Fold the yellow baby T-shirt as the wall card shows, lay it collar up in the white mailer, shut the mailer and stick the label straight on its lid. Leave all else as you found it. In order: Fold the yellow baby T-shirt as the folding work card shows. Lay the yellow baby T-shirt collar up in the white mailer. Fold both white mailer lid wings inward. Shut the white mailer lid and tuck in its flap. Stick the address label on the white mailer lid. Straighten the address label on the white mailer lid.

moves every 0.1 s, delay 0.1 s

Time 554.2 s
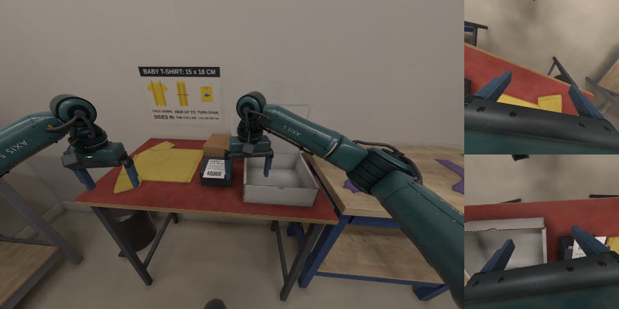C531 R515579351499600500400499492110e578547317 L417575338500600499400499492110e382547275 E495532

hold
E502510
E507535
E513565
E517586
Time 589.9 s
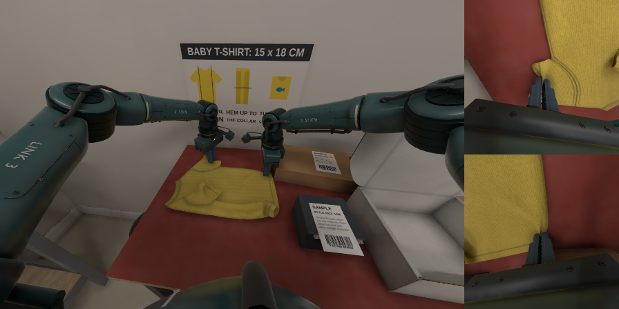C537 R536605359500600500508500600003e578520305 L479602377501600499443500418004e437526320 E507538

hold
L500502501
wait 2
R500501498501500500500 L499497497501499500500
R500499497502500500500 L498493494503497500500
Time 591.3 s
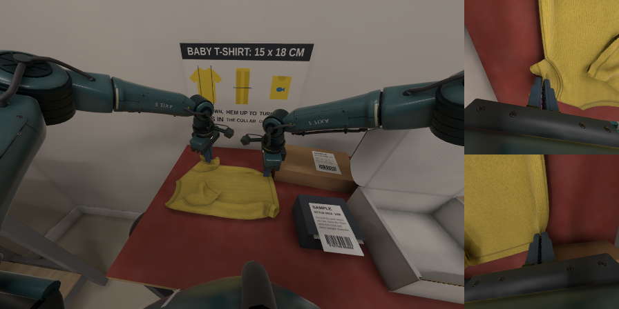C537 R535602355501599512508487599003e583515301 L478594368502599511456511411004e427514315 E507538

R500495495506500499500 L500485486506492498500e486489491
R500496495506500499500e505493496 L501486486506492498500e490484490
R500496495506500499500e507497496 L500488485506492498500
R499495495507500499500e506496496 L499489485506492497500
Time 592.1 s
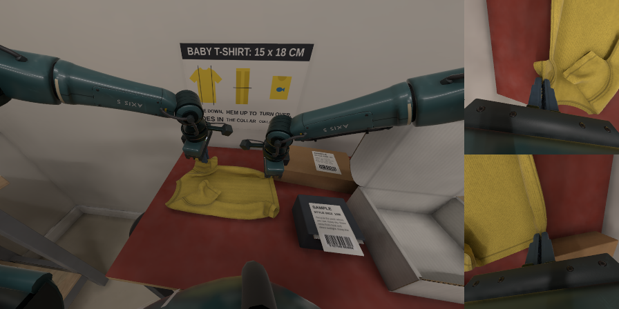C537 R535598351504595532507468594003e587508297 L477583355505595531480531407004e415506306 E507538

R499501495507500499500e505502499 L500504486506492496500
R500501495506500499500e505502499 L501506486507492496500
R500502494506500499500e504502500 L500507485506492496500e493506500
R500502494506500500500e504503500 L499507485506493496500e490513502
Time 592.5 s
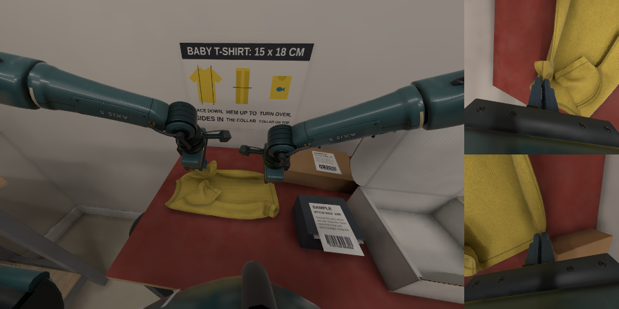C538 R535598349505591541507458591003e588508297 L477585348506591541493541409004e412505304 E507538

R499503494506500500500e503506501 L498508487506493496500
R499502495506500499500e503506501 L499509487505493495500
R500502496506500499500 L499508487505494496500
R500502496506500499500 L499507488505494496500
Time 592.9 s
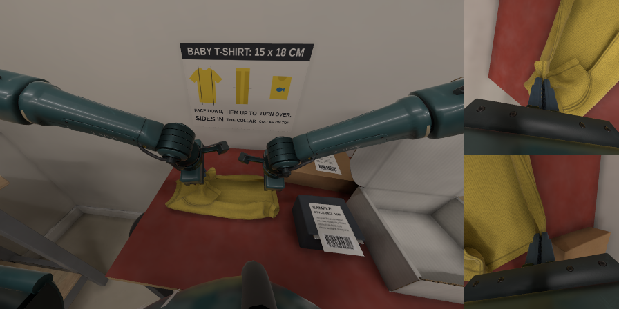C538 R534599347506587550506450586003e590510297 L477588342507587549506549413004e408509304 E507538

R500502496505500499500 L499508489504494496500
R499502496504500499500 L499508489504495496500
R499503497504500500500 L499507490504496497500
R500503497504500500500 L500506491504496497500
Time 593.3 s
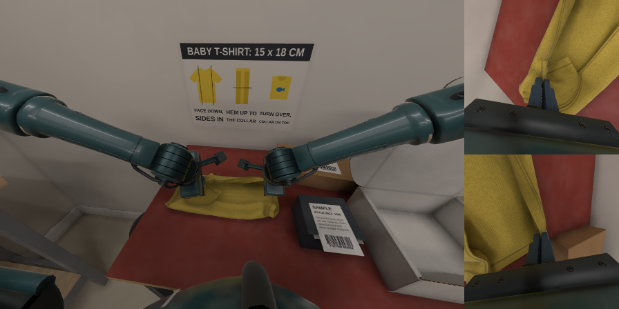C538 R534600345507582556506443582003e589510297 L477592336508583556516554418004e408513305 E507538

R500501497504500500500 L500506492503496497500
R499500497503500499500 L499504493502497497500
R500500499502500499500 L499502496
R500500500501500500500 L499501499501499500500
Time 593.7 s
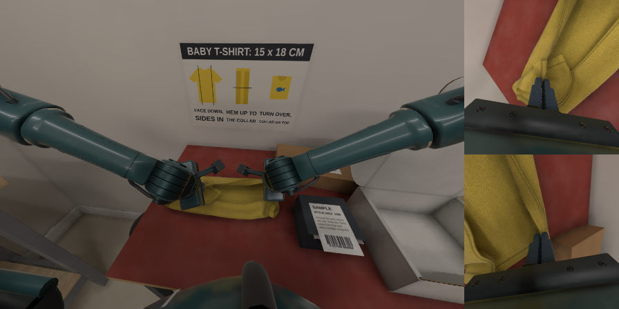C538 R534600344507579561506439579003e589511298 L477594333509579560523557421004e408516307 E507538

hold
hold
hold
R500498499 L499500499
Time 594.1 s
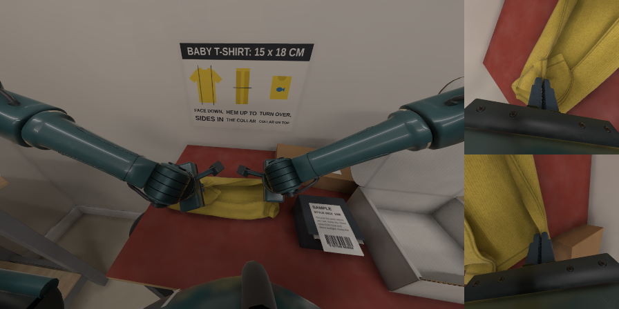C538 R534600344507579561506438578003e589511298 L477595332508579561524558422004e408516307 E507538

R500497498500500500515 L499500499500500500514
R500496500500500500509 L499498502500500500508
R501496504500500500516 L499497504500500500517
R501496505 L499496504
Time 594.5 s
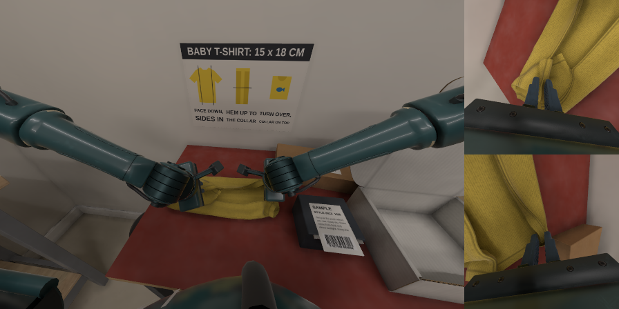C537 R534599344507579561506438578012e589510297 L476594333508579561524558422012e408516307 E507538

R501496504500500500523 L499497504500500500524
R500496504 L499498503
R500497504500500500511 L499499502500500500510
hold
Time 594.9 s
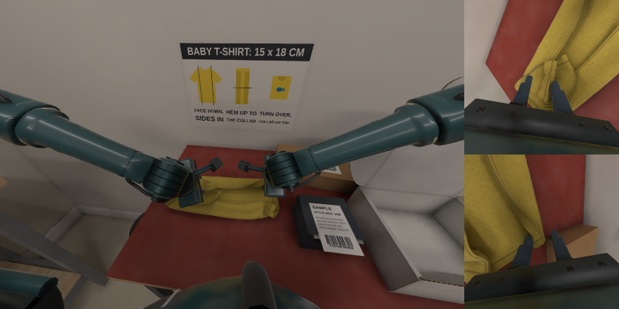C538 R534597346507579561506438578040e590510297 L476593334508579561524558422040e407515306 E507538

hold
R500500500
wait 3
R500501503495500500500 L500500502494500501500e501493498
R500502505489500501500 L500500505489500501500
R500501505487500502500 L501499506488499501500
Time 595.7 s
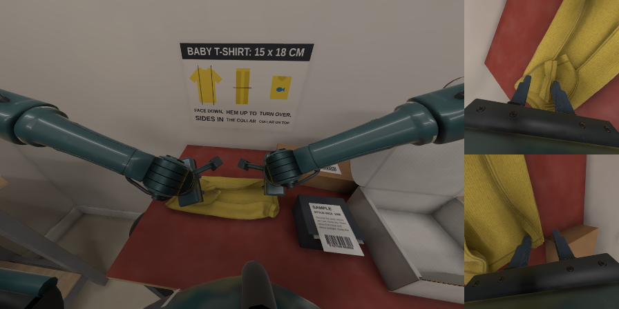C537 R534597347507581559506441580042e589509297 L476593335508581558523555420040e407514305 E507538

R500501504487500502500 L501500504487499501500
R500501503488500502500 L501500504487500501500
R501502502488500502500 L501501504488500501500
R501502501487500501500 L500501502488499501500
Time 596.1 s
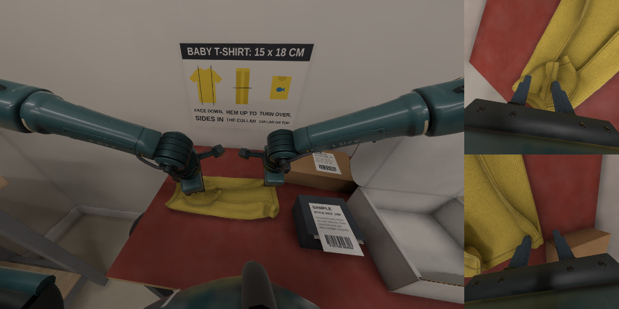C537 R534598348505590542507457590042e590510297 L476593337506591541523539411040e407512305 E507538

R501502500487500502500 L500501500487499502500
R500502500488500502500 L500502500487500501500
R501503500488500501500 L501504500488500501500e506500504
R500504500487500501500 L500505499488499502500
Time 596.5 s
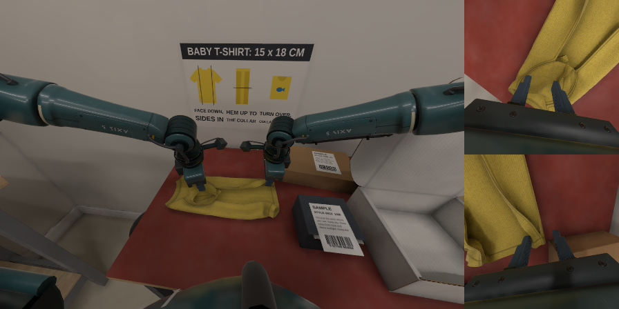C537 R535599348503597524508476597042e591514298 L476593337504597523524522405040e409513306 E507538

R500505499487500502500 L500505499487499502500
R500505500488500502500 L500506500487500501500
R500504500488500501503 L500506500488500501500
R500503498490500501500 L500504500490499501500
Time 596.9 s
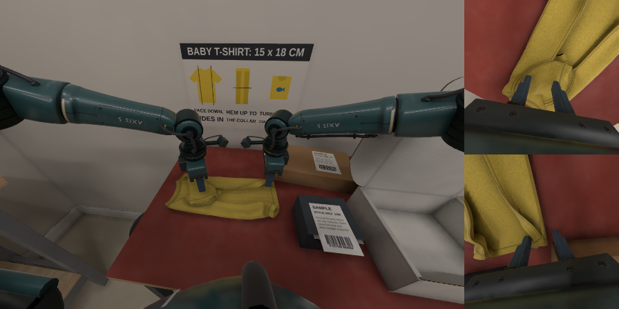C538 R535601348500600505508495600042e589519301 L476595337502600504524503403040e412515309 E507538

R501502497492500501495 L500503499492499501503
R500500494495500500500 L501502495495500501500
R499500491497500500493e500496499 L502501490497500501494
R498500489 L503501487
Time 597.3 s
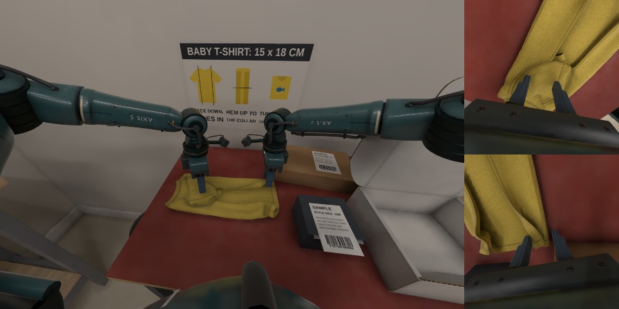C538 R535601346499600493508507599040e587523302 L476596337501600492525492403043e415517311 E507538

R498500488499500500500 L504501486499500500494
R499500488499500500497 L503500486
R500500488499500500495 L503499486499500500500
R500500488 L504499487
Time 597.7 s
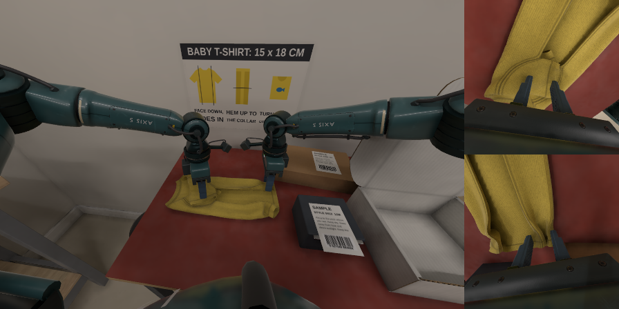C538 R534602341499600490508510599034e588521301 L478596330500599490525490404035e415517311 E507538

R500500488500500500497 L505499488
R500499489 L504499488
R500499490 L503498488500500500503
R499497492 L502496490501501500500
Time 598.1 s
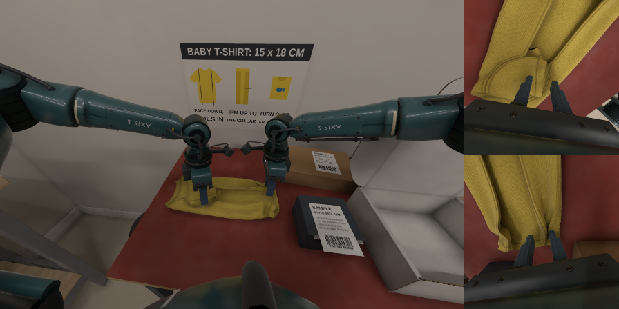C538 R534601335499600490508510599029e590519300 L480596325500599489525490404035e415516311 E507538

R498496494 L501495492501502500496
hold
R500500499500500500503
L501500500
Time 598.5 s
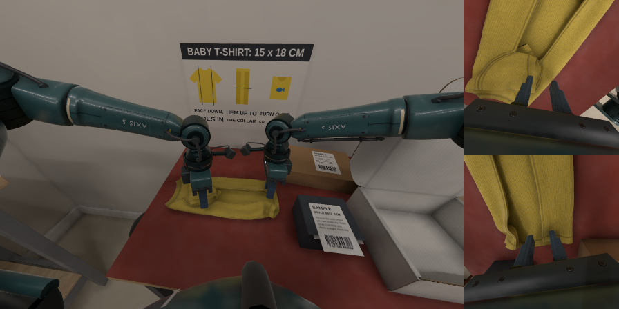C537 R533600333499600490508510599029e591518299 L480594321500600490523491403032e415515310 E507538

R500500500500500500496
hold
hold
hold
